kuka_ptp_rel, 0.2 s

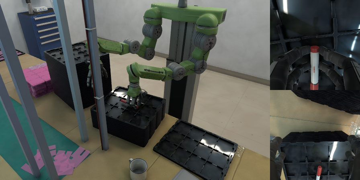R joints 12 20 89 3 121 147 -80, 572 -301 268, 0 0 -100, -99 -15 0, 126, tips 18 -74 147, 18 74 147, -18 74 147, -18 -74 147. L joints -26 9 65 36 124 143 -30, 527 -26 155, 0 0 -100, 100 0 0, 10, tips 18 12 146, 18 -14 146, -18 -13 146, -18 13 146. Torso joints 674. Camera 1340 605 909, -67 -52 -53, -61 79 -1

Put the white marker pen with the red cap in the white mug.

L: PTP_REL {A1 0.20, A2 1.90, A3 4.17, A4 -4.60, A5 -3.91, A6 3.43, A7 -4.82}
L: GRIP(0.0)
